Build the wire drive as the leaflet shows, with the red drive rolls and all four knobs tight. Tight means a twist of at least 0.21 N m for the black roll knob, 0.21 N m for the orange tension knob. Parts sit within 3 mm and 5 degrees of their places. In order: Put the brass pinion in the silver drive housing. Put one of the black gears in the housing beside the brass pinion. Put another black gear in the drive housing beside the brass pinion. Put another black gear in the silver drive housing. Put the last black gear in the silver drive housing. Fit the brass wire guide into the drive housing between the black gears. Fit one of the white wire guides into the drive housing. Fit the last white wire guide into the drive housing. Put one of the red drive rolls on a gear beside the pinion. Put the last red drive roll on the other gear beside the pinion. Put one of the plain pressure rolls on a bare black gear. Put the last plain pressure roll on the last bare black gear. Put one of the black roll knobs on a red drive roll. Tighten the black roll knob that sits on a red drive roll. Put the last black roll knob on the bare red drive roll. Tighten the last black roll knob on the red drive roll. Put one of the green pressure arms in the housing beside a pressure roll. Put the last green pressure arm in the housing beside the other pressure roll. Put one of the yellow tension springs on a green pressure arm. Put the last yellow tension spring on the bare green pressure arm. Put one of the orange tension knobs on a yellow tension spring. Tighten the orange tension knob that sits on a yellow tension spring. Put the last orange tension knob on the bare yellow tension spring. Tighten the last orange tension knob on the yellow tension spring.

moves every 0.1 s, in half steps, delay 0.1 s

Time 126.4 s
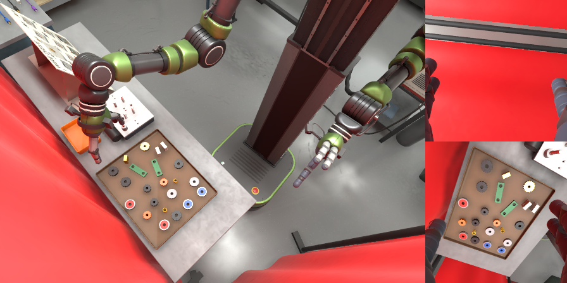C565 R439683335500600500530500595111t500435646i512563647m488563647e510653402 L578661303434493426495600495126t500575645i512426647m488426647e679630402

R530600551502526501500t500511500i500489500m500489500
R531610554502528501500t500511500i500489500m500489500
R531614554502530501500t500512500i500488500m500488500
R531614554500530500500t500511500i500489500m500489500
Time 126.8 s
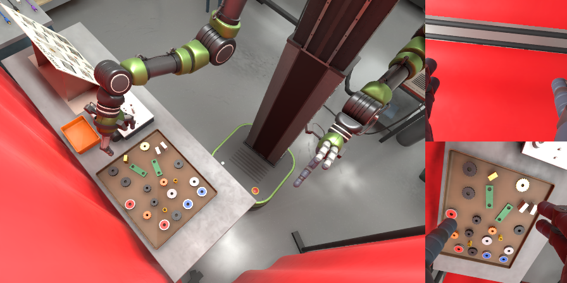C565 R444701344500600501545499589086t500448646i512551647m488551647e520659410 L578661303434493426495600495126t500575645i512426647m488426647e679631402

R530614553500530500500t500511500i500489500m500489500
R530612553499528502500t500512500i500488500m500488500
R530612553499528502500t500512500i500488500m500488500
R529608549500526500500t500512500i500488500m500488500
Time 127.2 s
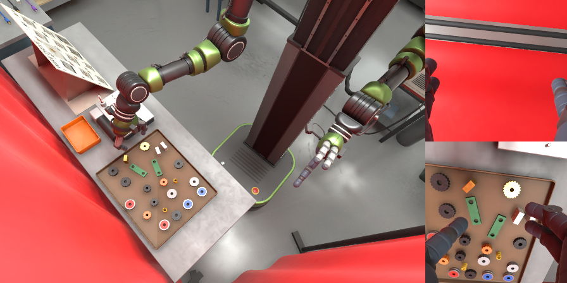C565 R449721353500600501560499580058t500462646i512537647m488537647e529662417 L578661303434493426495600495126t500575645i512426647m488426647e679631402

R522592538502522501500t500504499i500497499m500497499
R515570524502514501500t500514497i500489498m500489498
R509542512t500504499i500497499m500497499
Rt500513497i500490498m500490498
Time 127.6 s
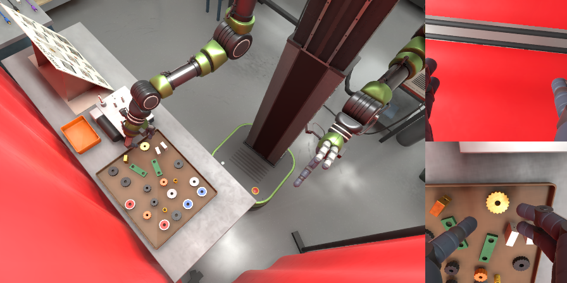C565 R452735358501600501568498574037t500474644i512528646m488528646e532662420 L578661303434493426495600495126t500575645i512426647m488426647e679631402

Rt500496501i500501501m500501501
hold
Rt500493502
R499502502
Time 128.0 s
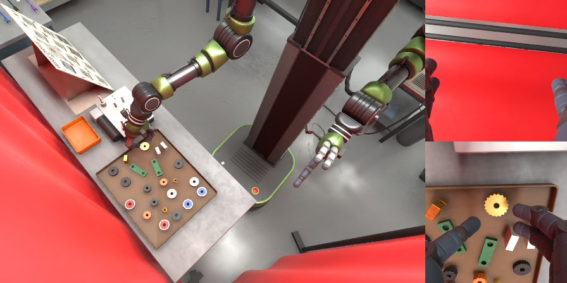C565 R452736358501600501568499574038t500472645i512527646m488527646e532662420 L578661303434493426495600495126t500575645i512426647m488426647e679631402

R499520502
R499538502
R500552500
R500556500
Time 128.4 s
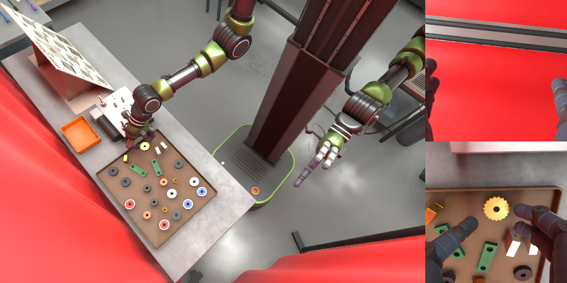C565 R452741358501600502568498574041t500470645i512528646m488528646e531662419 L578661303434493426495600495126t500575645i512426647m488426647e679631402

R502548501
R502534501
R500518500
hold
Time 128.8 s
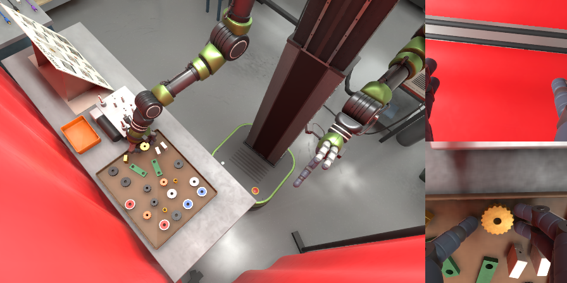C565 R452747358500600501568499574040t500471645i512528646m488528646e529662418 L578661303434493426495600495126t500575645i512426647m488426647e679630402

hold
Rt500498501
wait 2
R503502503t500497501
hold
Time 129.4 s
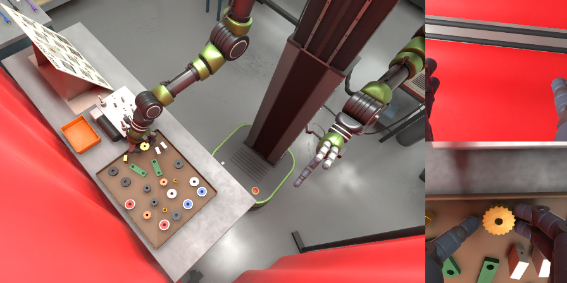C565 R452747358500600501568499574040t500472645i512528646m488528646e529662418 L578661303434493426495600495126t500575645i512426647m488426647e679631402

hold
hold
Rt500503500i500496500m500496500
Rt500505500i500495500m500495500
hold
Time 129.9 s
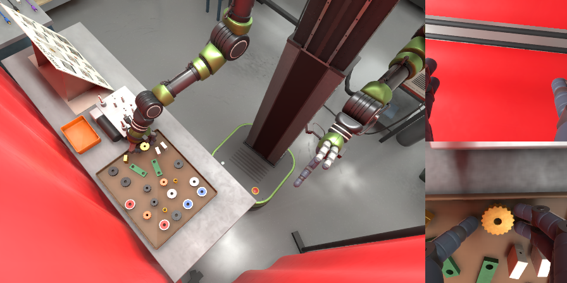C565 R452747358500600501568499574039t500471646i512527646m488527646e529662418 L578661303434493426495600495126t500575645i512426647m488426647e679631402

R501502503t500505500i500495500m500495500
Rt500505500i500495500m500495500
Rt500505500i500495500m500495500
Rt500502499i500499499m500499499
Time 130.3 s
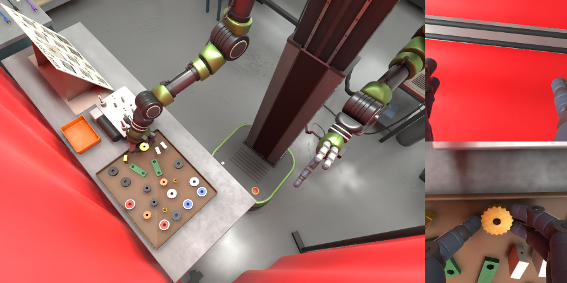C565 R452747358500600501568499574031t500475646i512522647m488523647e529662418 L578661303434493426495600495126t500575645i512426647m488426647e679631402

Rt500506498i500497499m500497499
Rt500509497i500495498m500494498
Ri500494498
R504500501t500509498m500493498
R504488501
R504472501
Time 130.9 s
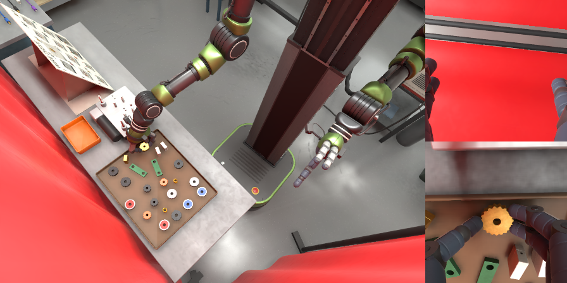C565 R452747358501600501568499574029t500476645i512522646m488522646e530662418 L578661303434493426495600495126t500575645i512426647m488426647e679631402

R500442500i500494498
R500418500
R499394502
R500382506
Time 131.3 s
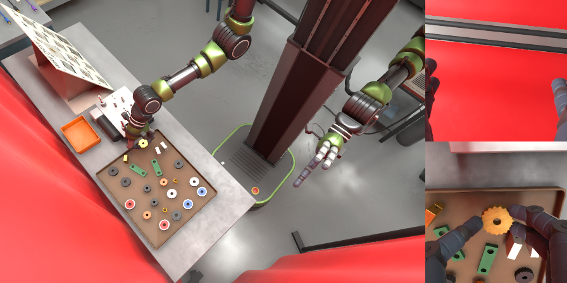C565 R452735358500600501568499574029t500476645i512522646m488522646e532662420 L578661303434493426495600495126t500575645i512426647m488426647e679631402

R492384527500492500500
R484398550500482500500
R472432582501470498500
R461464601501462498500
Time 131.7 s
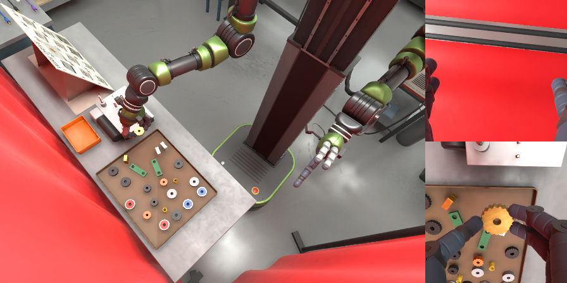C565 R449717365500600501561499579029t500476645i512522646m488522646e534663423 L578661303434493426495600495126t500575645i512426647m488426647e679631402

R456490616501458498500
R455500618500456500500
R455504618500456500500
R458508615500458500500
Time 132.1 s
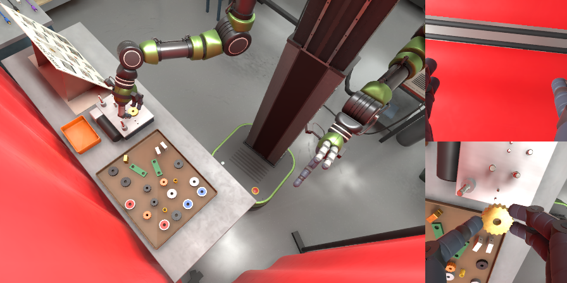C565 R442716385500600501539499592029t500476645i512522646m488522646e532663425 L578661303433493426495600495126t500575645i512426647m488426647e679631402

R464522600500464500500
R471536579500470500500
R482546551502480501500
R490546526
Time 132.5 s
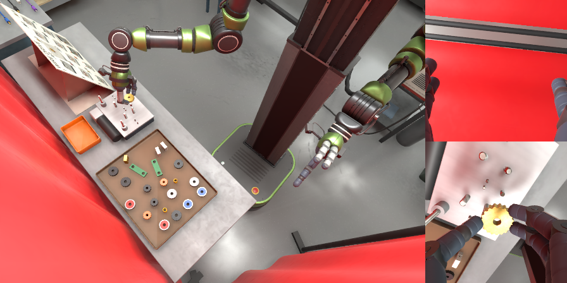C565 R436722400500600501521499598029t500476645i512522646m488522646e525662426 L578661303433493426495600495126t500575645i512426647m488426647e679631402

R498532510
hold
R502502501500500500500
hold
